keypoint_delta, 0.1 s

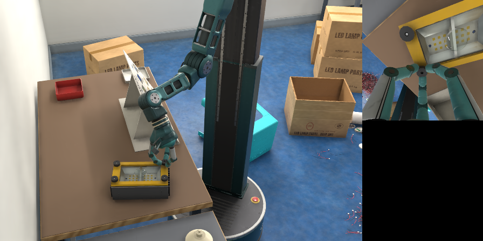R -61 1021 1162, -1 100 0, -69 -1 73, 18, tips 0 -18 152, 14 8 152, -16 9 152. Base. Camera 1117, 0 58 81, 100 0 0

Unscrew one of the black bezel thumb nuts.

R499499500497500523506500481t500519490i478487485m524486485 B500500500
